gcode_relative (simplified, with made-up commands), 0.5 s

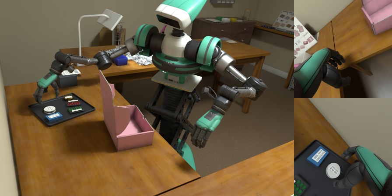R 670 -406 895, 0 0 -100, 97 -22 0, 76, tips 15 1 124, 23 92 125, 6 93 125, -10 40 66, -22 39 59. L 562 368 917, 0 1 -100, -93 37 1, 47, tips 15 -16 125, 21 -78 126, 4 -78 125, -13 -78 122, -27 -80 109. Base. Camera 1427 564 1525, -79 -42 -46, -50 86 8

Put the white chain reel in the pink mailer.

T1 G91 G1 X0.0 Y0.5 Z-28.3
T2 G91 G1 X0.0 Y0.0 Z0.0 A0.0 B0.0 C0.0 S47.2
